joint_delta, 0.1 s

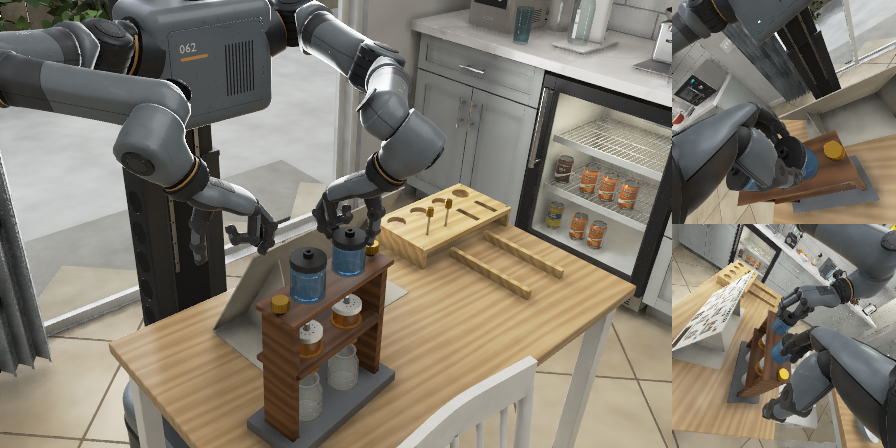R joints 70 90 -66 110 126 -59 -47, 532 -248 391, 0 0 -100, 27 96 0, 75, tips 17 1 124, 28 92 125, 6 92 125, -13 40 67. L joints 81 15 -55 51 108 -109 -102, 563 -33 352, 0 -1 -100, 93 37 0, 50, tips 18 -12 123, 26 -79 124, 6 -79 124, -14 -43 56. Torso joints 737. Base. Camera 1259 -703 937, -64 58 -51, 66 75 3

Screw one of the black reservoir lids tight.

R500497500496500499499499t500500500i500500500m500500500r500500499 L498492496488495501490485t502467493i499516497m500516496r500500500 B500500500
